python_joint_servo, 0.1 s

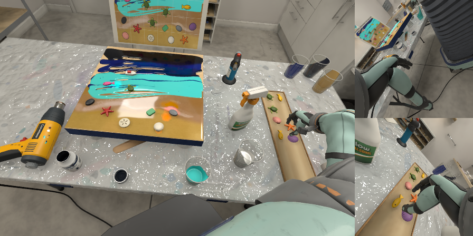R joints -19 23 50 114 66 -89 21, 231 -590 66, 0 1 -100, 85 -53 -1, 26, tips 13 13 105, 13 66 105, 5 37 62. L joints -21 68 21 90 140 -99 -53, 270 518 101, -7 -3 -100, -41 91 0, 81, tips 13 16 100, 18 -95 101, 3 -95 102. Torso joints 255. Base. Head -25 50. Camera 116 -32 610, 49 -27 -83, -42 -91 5
right.servo_j([-0.324, 0.395, 0.878, 1.984, 1.151, -1.549, 0.374])
right.gripper.move(0.026)
right.move_thumb(0.013, 0.013, 0.105)
right.move_index(0.013, 0.066, 0.105)
right.move_middle(0.005, 0.037, 0.062)
left.servo_j([-0.368, 1.183, 0.374, 1.577, 2.435, -1.725, -0.917])
left.gripper.move(0.081)
left.move_thumb(0.013, 0.016, 0.100)
left.move_index(0.018, -0.095, 0.101)
left.move_middle(0.003, -0.095, 0.102)
torso.move(0.255)
base.move(0.000, 0.000, 0.000)
head.move(-0.435, 0.874)

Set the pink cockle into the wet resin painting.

right.servo_j([-0.227, 0.421, 0.838, 1.905, 1.033, -1.538, 0.439])
right.move_index(0.012, 0.066, 0.105)
left.move_thumb(0.013, 0.017, 0.100)
head.move(-0.432, 0.873)
